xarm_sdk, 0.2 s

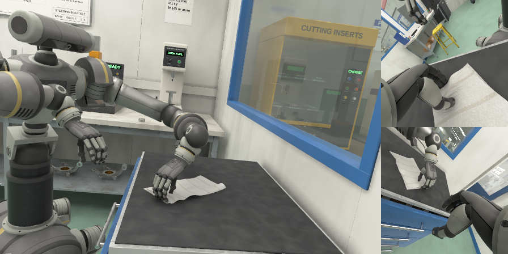R 484 0 118, 16 7 -98, 91 37 18, 48, tips 13 9 105, 18 70 105, 3 70 105, -10 70 102, -23 72 92. L 605 175 15, 0 0 -100, 13 99 0, 34, tips 12 -15 104, 18 -61 105, 3 -61 106, -11 -61 102, -23 -65 92. Camera 1139 -380 383, -63 75 -20, 75 65 12
right.set_servo_cartesian([484.2, -0.2, 118.0, 169.9, 0.0, 111.9])
right.set_gripper_position(510)
right.move_thumb(12.7, 8.8, 104.6)
right.move_index(17.8, 69.7, 105.5)
right.move_middle(3.4, 69.8, 105.2)
right.move_ring(-10.3, 70.4, 102.2)
right.move_little(-23.3, 72.1, 91.6)
left.set_servo_cartesian([605.5, 175.0, 14.9, -179.9, 0.0, 172.5])
left.set_gripper_position(358)
left.move_thumb(12.4, -14.6, 104.1)
left.move_index(17.7, -61.2, 105.1)
left.move_middle(3.2, -61.2, 105.6)
left.move_ring(-10.6, -60.5, 102.1)
left.move_little(-23.3, -65.5, 92.1)

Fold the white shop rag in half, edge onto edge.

right.set_servo_cartesian([484.8, 0.0, 117.9, 169.9, 0.0, 111.9])
right.set_gripper_position(512)
right.move_thumb(12.8, 8.8, 104.7)
right.move_index(17.8, 70.2, 105.5)
right.move_middle(3.5, 70.0, 105.3)
right.move_ring(-10.2, 70.6, 102.2)
right.move_little(-23.2, 71.7, 91.3)
left.set_servo_cartesian([606.0, 177.3, 10.9, -179.5, -0.1, 172.5])
left.set_gripper_position(275)
left.move_thumb(12.7, -17.8, 104.2)
left.move_index(17.7, -58.0, 105.1)
left.move_middle(3.2, -56.1, 105.5)
left.move_ring(-10.6, -55.5, 102.1)
left.move_little(-23.3, -61.5, 92.1)
